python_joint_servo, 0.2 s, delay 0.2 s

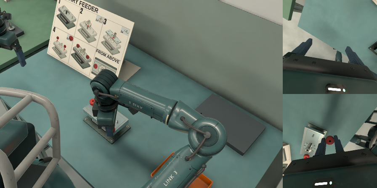R joints 122 30 -93 112 -60 92 -25, 350 -73 124, 0 0 -100, -96 -28 0, 27. L joints -31 133 36 77 126 -95 13, 473 396 179, 0 0 -100, 0 -100 0, 110. Torso joints 254. Base. Camera -117 -350 874, 63 23 -74, 35 -94 0
right.servo_j([2.122, 0.525, -1.630, 1.954, -1.049, 1.597, -0.433])
right.gripper.move(0.027)
left.servo_j([-0.546, 2.326, 0.629, 1.338, 2.194, -1.654, 0.227])
left.gripper.move(0.110)
torso.move(0.254)
base.move(0.000, 0.000, 0.000)

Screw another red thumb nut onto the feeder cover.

right.servo_j([2.048, 0.481, -1.601, 1.821, -1.110, 1.650, -0.789])
right.gripper.move(0.017)
